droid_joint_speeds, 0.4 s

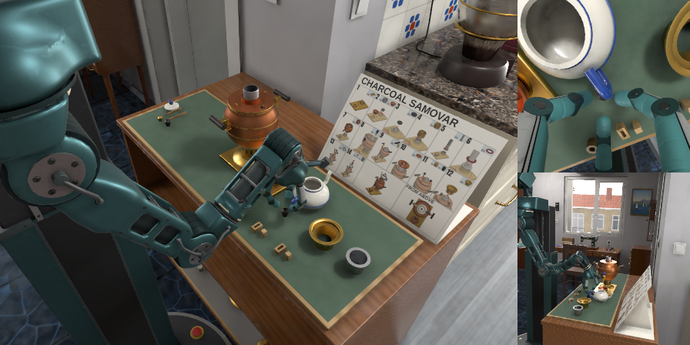R joints -89 22 101 20 -88 154, 48 462 68, 0 0 -100, 51 -86 0, 32, tips 0 -24 152, 21 12 152, -21 12 152. Torso joints 633. Base. Camera 526 -23 778, -57 47 -67, 63 77 0

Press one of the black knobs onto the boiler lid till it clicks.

[-0.08, -0.19, 0.12, -0.33, 0.34, 0.37, 0.78, 0.000, 0.000, 0.000, 0.000, 0.000, 0.000, 0.000, 0.000, 0.000, 0.000, 0.000, 0.000, 0.000]
